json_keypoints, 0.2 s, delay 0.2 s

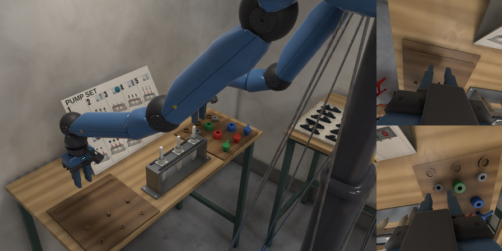R 536 -164 887, 0 0 -100, 0 -100 0, 39. L 573 394 887, 0 0 -100, 0 -100 0, 30. Base. Camera -261 859 1710, 53 -64 -55, -76 -65 2
{"right": {"points": [536.3, -163.7, 1007.5, 535.8, -134.3, 887.5, 535.7, -192.9, 887.5]}, "left": {"points": [573.0, 394.3, 1007.5, 573.1, 369.3, 887.5, 573.3, 418.9, 887.4]}, "base": [0.0, 0.0, 0.000]}

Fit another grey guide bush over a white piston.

{"right": {"points": [535.2, -162.4, 964.6, 535.2, -133.2, 844.6, 535.1, -191.8, 844.6]}, "left": {"points": [572.7, 394.5, 1007.4, 573.0, 369.5, 887.5, 573.2, 419.1, 887.4]}, "base": [0.0, -0.1, 0.000]}
